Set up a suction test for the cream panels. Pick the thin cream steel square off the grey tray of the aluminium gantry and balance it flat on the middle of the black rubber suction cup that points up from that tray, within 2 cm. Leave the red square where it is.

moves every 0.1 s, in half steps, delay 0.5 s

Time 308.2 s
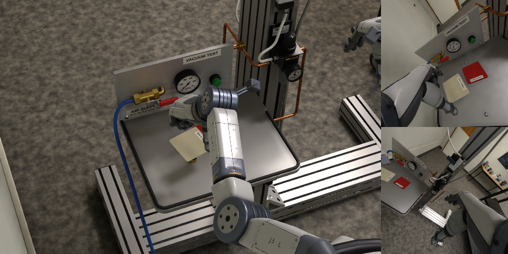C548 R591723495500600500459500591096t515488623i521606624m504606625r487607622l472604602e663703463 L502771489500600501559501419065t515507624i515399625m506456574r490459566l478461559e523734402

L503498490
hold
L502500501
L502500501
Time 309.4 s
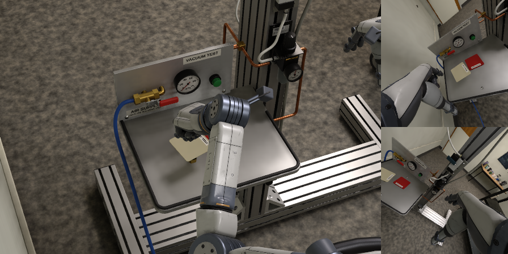C548 R591723495500600500459500591096t515488623i521606624m504606625r487607622l472604602e663703463 L506757469500600500558500419065t515507624i515399625m506456574r490459566l478461559e513737387

hold
hold
hold
hold
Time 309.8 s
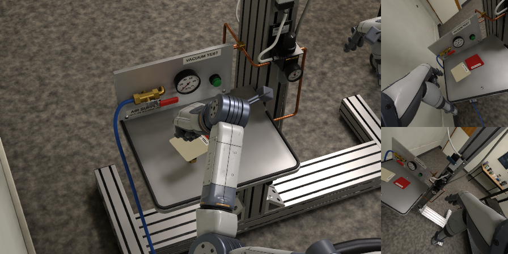C548 R591723495500600500459500591096t515488623i521606624m504606625r487607622l472604602e663703463 L506757469500600500558500419065t515507624i515399625m506456574r490459566l478461559e513737387

done
